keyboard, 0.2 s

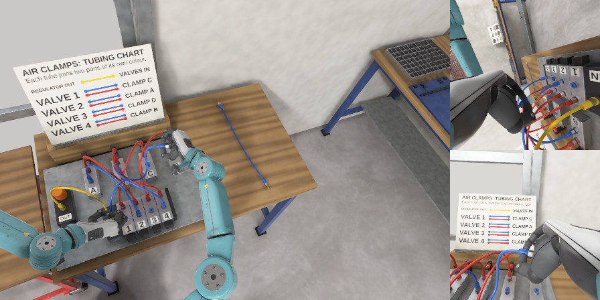R -101 861 498, -70 70 15, -5 -26 96, 2, tips 18 34 107, 19 58 107, 7 45 63. L -230 924 299, 2 56 83, -100 -3 4, 1, tips 19 -35 106, 19 -57 107, 7 -45 63. Base. Camera 1125, 11 86 50, 99 -12 0

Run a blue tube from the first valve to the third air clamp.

R> d3 w1 k3 e4 j6 x2 L> d3 f4 w1 i3 q1 x1
